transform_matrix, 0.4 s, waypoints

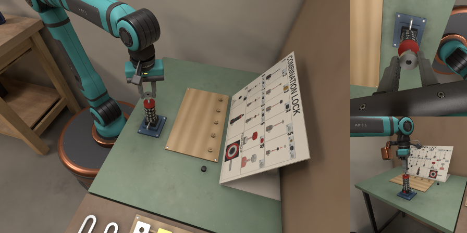R 345 -279 179, -1 0 -100, -100 -7 0, 28. Camera 406 -769 655, 4 63 -78, 100 -6 0
matrix: 0.070 -0.997 -0.005 0.345 -0.997 -0.071 0.005 -0.279 -0.005 0.005 -1.000 0.179; gripper: 0.028

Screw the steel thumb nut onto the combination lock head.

matrix: -0.034 -0.999 -0.003 0.345 -0.999 0.034 -0.001 -0.279 0.001 0.003 -1.000 0.161; gripper: 0.021
